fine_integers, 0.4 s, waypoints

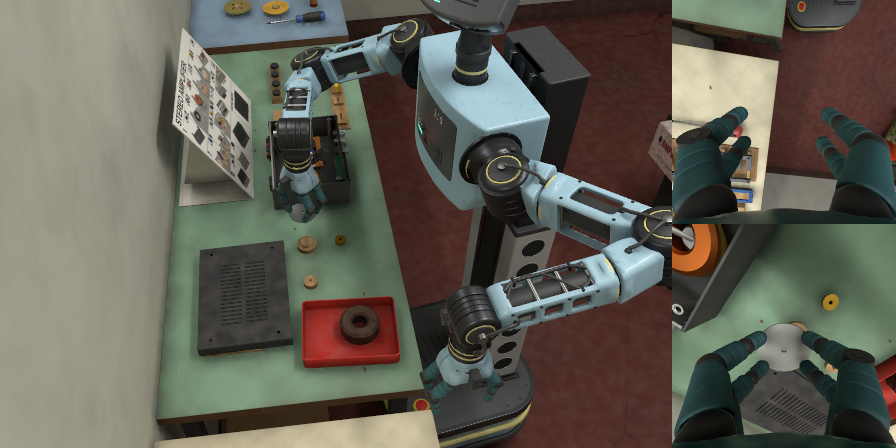R 386 -99 925, 1 0 -100, -54 84 0, 35, tips 19 -25 130, 19 26 131, -19 26 131, -19 -25 131. L 247 481 1000, 0 0 -100, -100 2 0, 76, tips 19 46 131, 19 -46 131, -19 -46 131, -19 46 132. Base. Camera 561 986 2030, -16 -67 -73, -96 27 -4
38568,-9882,92461,-8859,30072,35,3482,1910,-2534,13038,1857,2568,13065,-1857,2564,13068,-1857,-2521,13081,24677,48103,99971,21947,-22475,-29,7573,1880,4619,13110,1857,-4574,13112,-1857,-4635,13093,-1857,4564,13152,0,0,0

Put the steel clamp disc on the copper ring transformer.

36079,-20136,92970,-16511,26712,-36,2013,1858,-1775,12840,1857,1294,12738,-1857,1295,12744,-1857,-1325,12763,24633,47986,100053,21966,-22492,-45,7539,1879,4569,13047,1857,-4585,13108,-1857,-4620,13046,-1857,4570,13187,-3,-9,1
